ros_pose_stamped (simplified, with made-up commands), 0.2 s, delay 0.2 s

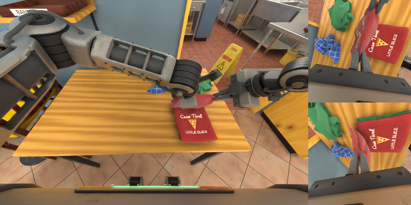R 394 -258 193, 42 35 -84, -90 4 -43, 7. L 391 -131 193, 44 -31 -84, -90 -11 -43, 7. Base. Head 0 52. Camera 115 0 512, 62 0 -79, 0 -100 0
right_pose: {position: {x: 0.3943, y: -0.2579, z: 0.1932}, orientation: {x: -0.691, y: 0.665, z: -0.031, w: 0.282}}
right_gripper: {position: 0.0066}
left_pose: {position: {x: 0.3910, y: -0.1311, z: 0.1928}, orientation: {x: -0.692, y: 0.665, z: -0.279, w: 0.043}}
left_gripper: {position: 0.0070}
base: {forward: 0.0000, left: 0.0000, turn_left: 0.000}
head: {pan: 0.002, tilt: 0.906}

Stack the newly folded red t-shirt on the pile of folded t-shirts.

right_pose: {position: {x: 0.3578, y: -0.2597, z: 0.1599}, orientation: {x: -0.697, y: 0.670, z: -0.002, w: 0.255}}
right_gripper: {position: 0.0045}
left_pose: {position: {x: 0.3535, y: -0.1327, z: 0.1595}, orientation: {x: -0.698, y: 0.670, z: -0.253, w: 0.014}}
left_gripper: {position: 0.0064}
